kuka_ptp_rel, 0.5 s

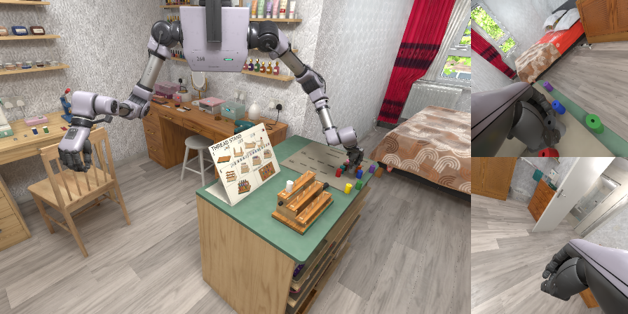R joints 11 25 104 18 -78 14, 530 -410 1058, 0 0 -100, 99 -14 0, 3, tips 15 37 125, 21 56 125, 5 55 125, -12 57 122, -30 57 109. L joints -32 48 70 19 -64 128, 98 725 843, 0 0 -100, 56 -83 0, 22, tips 15 -27 124, 22 -65 125, 5 -64 124, -12 -42 59, -27 -39 54. Torso joints 783. Base. Camera 1219 130 1510, -87 -3 -49, -4 100 2

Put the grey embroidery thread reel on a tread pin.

R: GRIP(4.0)
L: PTP_REL {A1 -1.14, A2 -1.12, A3 10.95, A4 -4.14, A5 -7.87, A6 0.67}
L: GRIP(6.9)
L: SET_thumb({thumb_x -0.2, thumb_y -1.2, thumb_z 0.2})
L: SET_index({index_x 0.0, index_y 1.0, index_z -0.1})
L: SET_middle({middle_x 0.0, middle_y 0.9, middle_z 0.2})
L: SET_ring({ring_x 0.0, ring_y -1.0, ring_z -2.2})
L: SET_little({little_x -0.1, little_y -0.3, little_z -1.4})
